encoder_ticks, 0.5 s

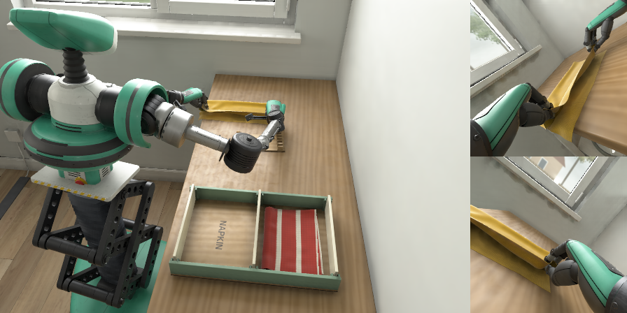R joints 9 72 -14 84 140 -16 -68, 579 -467 26, 50 17 -85, 84 16 52, 0, tips 14 52 120, 24 55 125, 4 56 125, -13 51 122, -28 53 109. L joints 73 11 -92 87 -1 -45 78, 557 -184 24, 41 -28 -87, -72 48 -50, 0, tips 15 -45 125, 22 -51 126, 5 -49 127, -13 -46 122, -28 -49 109. Torso joints 213. Base. Camera -748 -737 975, 72 23 -66, 30 -95 0
2153,2870,1884,3005,3640,1863,1275,0,14,52,120,24,55,125,4,56,125,-13,51,122,-28,53,109,2878,2168,1002,3032,2037,1538,2935,0,15,-45,125,22,-51,126,5,-49,127,-13,-46,122,-28,-49,109,213,0,0,2048

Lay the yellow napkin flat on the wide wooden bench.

2146,2862,1892,3001,3641,1860,1265,0,20,77,103,20,36,115,5,45,119,-13,51,122,-27,53,109,2875,2167,1001,3029,2035,1539,2935,0,21,-87,99,17,-24,112,5,-35,118,-13,-46,122,-28,-50,109,213,0,0,2048
